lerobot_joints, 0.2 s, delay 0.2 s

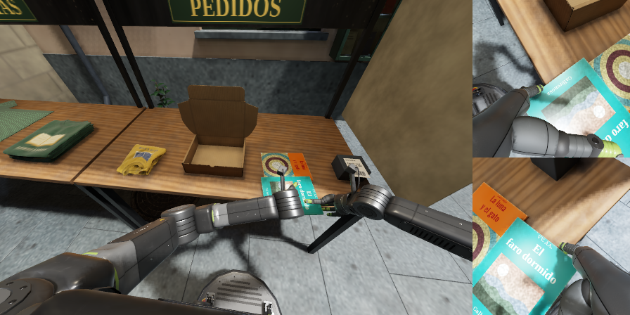R joints 54 71 -82 115 55 -48 134, 414 -256 889, 19 73 -65, 39 -66 -63, 96, tips 15 -37 106, 25 136 106, 6 139 114, -14 133 108, -35 120 90. L joints 41 -3 -73 93 15 -96 172, 399 -153 888, 39 -65 -65, -20 -75 63, 96, tips 80 10 105, 25 -136 106, 4 -145 109, -22 -142 101, -36 -119 90. Torso joints 370. Base. Camera 73 6 1463, 69 8 -72, 11 -99 0
{"right_j1.pos": 54.3, "right_j2.pos": 70.9, "right_j3.pos": -82.2, "right_j4.pos": 115.4, "right_j5.pos": 55.0, "right_j6.pos": -48.4, "right_j7.pos": 133.7, "right_grip.pos": 100, "right_thumb_x.pos": 14.6, "right_thumb_y.pos": -36.7, "right_thumb_z.pos": 106.3, "right_index_x.pos": 25.0, "right_index_y.pos": 135.8, "right_index_z.pos": 105.7, "right_middle_x.pos": 6.3, "right_middle_y.pos": 139.4, "right_middle_z.pos": 114.0, "right_ring_x.pos": -14.4, "right_ring_y.pos": 133.5, "right_ring_z.pos": 107.8, "right_little_x.pos": -35.1, "right_little_y.pos": 119.6, "right_little_z.pos": 89.8, "left_j1.pos": 41.3, "left_j2.pos": -3.1, "left_j3.pos": -73.0, "left_j4.pos": 92.9, "left_j5.pos": 15.4, "left_j6.pos": -96.4, "left_j7.pos": 172.0, "left_grip.pos": 100, "left_thumb_x.pos": 80.2, "left_thumb_y.pos": 10.2, "left_thumb_z.pos": 104.5, "left_index_x.pos": 25.1, "left_index_y.pos": -135.8, "left_index_z.pos": 105.7, "left_middle_x.pos": 3.5, "left_middle_y.pos": -145.2, "left_middle_z.pos": 109.1, "left_ring_x.pos": -21.7, "left_ring_y.pos": -142.0, "left_ring_z.pos": 100.9, "left_little_x.pos": -35.6, "left_little_y.pos": -119.1, "left_little_z.pos": 90.4, "t1.pos": 369.8, "forward.pos": 0.0, "left.pos": 0.0, "turn_left.pos": 0.0}

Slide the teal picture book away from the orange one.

{"right_j1.pos": 54.3, "right_j2.pos": 70.8, "right_j3.pos": -82.2, "right_j4.pos": 115.4, "right_j5.pos": 55.4, "right_j6.pos": -48.0, "right_j7.pos": 133.5, "right_grip.pos": 100, "right_thumb_x.pos": 14.7, "right_thumb_y.pos": -36.7, "right_thumb_z.pos": 106.3, "right_index_x.pos": 25.0, "right_index_y.pos": 137.1, "right_index_z.pos": 104.3, "right_middle_x.pos": 4.3, "right_middle_y.pos": 144.3, "right_middle_z.pos": 110.2, "right_ring_x.pos": -15.8, "right_ring_y.pos": 139.6, "right_ring_z.pos": 103.2, "right_little_x.pos": -35.0, "right_little_y.pos": 119.5, "right_little_z.pos": 89.9, "left_j1.pos": 41.3, "left_j2.pos": -3.2, "left_j3.pos": -73.0, "left_j4.pos": 92.9, "left_j5.pos": 15.4, "left_j6.pos": -95.9, "left_j7.pos": 172.0, "left_grip.pos": 100, "left_thumb_x.pos": 80.1, "left_thumb_y.pos": 10.3, "left_thumb_z.pos": 104.6, "left_index_x.pos": 25.0, "left_index_y.pos": -137.4, "left_index_z.pos": 103.5, "left_middle_x.pos": 9.4, "left_middle_y.pos": -132.4, "left_middle_z.pos": 119.1, "left_ring_x.pos": -21.6, "left_ring_y.pos": -145.0, "left_ring_z.pos": 97.1, "left_little_x.pos": -35.7, "left_little_y.pos": -119.4, "left_little_z.pos": 90.1, "t1.pos": 369.8, "forward.pos": 0.1, "left.pos": 0.0, "turn_left.pos": 0.0}
